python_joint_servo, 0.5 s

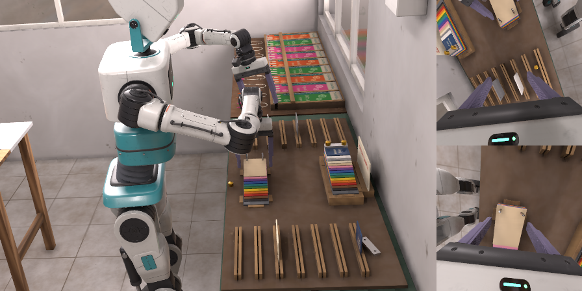R joints 72 12 -86 95 -108 91 -4, 406 6 60, 0 0 -100, 100 -9 0, 100. L joints 81 62 -75 118 82 -83 -56, 464 236 191, 26 -14 -95, -89 35 -29, 100. Torso joints 409. Base. Camera 263 -1727 1039, 1 89 -46, 100 -5 -7
right.servo_j([1.252, 0.217, -1.503, 1.650, -1.881, 1.590, -0.063])
right.gripper.move(0.100)
left.servo_j([1.415, 1.082, -1.301, 2.057, 1.434, -1.451, -0.986])
left.gripper.move(0.100)
torso.move(0.409)
base.move(0.000, 0.000, 0.000)

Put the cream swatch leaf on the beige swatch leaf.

right.servo_j([1.308, 0.267, -1.451, 1.722, -1.814, 1.652, -0.053])
left.servo_j([1.415, 1.081, -1.301, 2.057, 1.434, -1.451, -0.985])
